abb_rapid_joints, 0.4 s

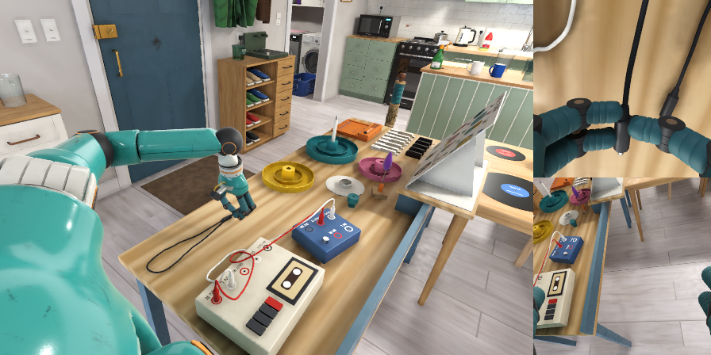R joints 69 76 -17 124 98 -70 124, 432 -138 433, 51 62 -59, 64 -74 -22, 126, tips 0 -75 146, 12 74 147, -12 74 147. L joints -15 73 21 106 72 -87 -45, 288 567 64, 8 5 -100, -64 77 -1, 5, tips 0 13 129, 12 -8 130, -12 -11 131. Torso joints 482. Base. Camera 180 -108 607, 24 82 -52, 97 -25 4
T_ROB_R: MoveAbsJ [69.1,76.3,-17.5,124.4,97.6,-69.7,124.1], vmax, fine, tool0;
T_ROB_R: g_MoveTo 126.1;
T_ROB_R: Set_thumb [0.0,-74.9,145.6];
T_ROB_R: Set_index [11.5,73.6,146.7];
T_ROB_R: Set_middle [-11.5,73.6,146.7];
T_ROB_L: MoveAbsJ [-15.2,73.3,20.7,105.9,72.4,-86.9,-45.0], vmax, fine, tool0;
T_ROB_L: g_MoveTo 5.3;
T_ROB_L: Set_thumb [0.0,12.8,129.1];
T_ROB_L: Set_index [11.5,-7.9,130.2];
T_ROB_L: Set_middle [-11.5,-11.1,130.7];
Set_torso [482.2];
Set_base [0.0,0.0,0.0];

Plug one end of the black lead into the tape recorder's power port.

T_ROB_L: MoveAbsJ [-6.8,76.3,21.5,95.9,88.7,-98.1,-37.2], vmax, fine, tool0;
T_ROB_L: g_MoveTo 0.0;
T_ROB_L: Set_thumb [0.0,3.1,123.0];
T_ROB_L: Set_index [11.5,0.9,125.0];
T_ROB_L: Set_middle [-11.5,-2.8,125.8];
Set_base [-0.1,-0.1,0.0];
